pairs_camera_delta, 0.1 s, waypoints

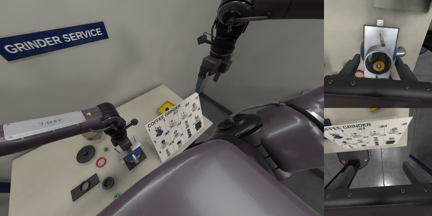R 192 -100 454, 0 64 77, 79 -48 39, 110. L -194 205 593, -1 64 77, 62 60 -50, 78. Base. Camera 751, 0 -63 -77

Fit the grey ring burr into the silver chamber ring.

R: position x=+0 y=+1 z=-1 rotation rx=+0.1 ry=+0.0 rz=+0.0 | L: position x=+0 y=-13 z=-15 rotation rx=+0.1 ry=+0.0 rz=-0.1 | base forward=+0 left=+0 turn_left=+0.0
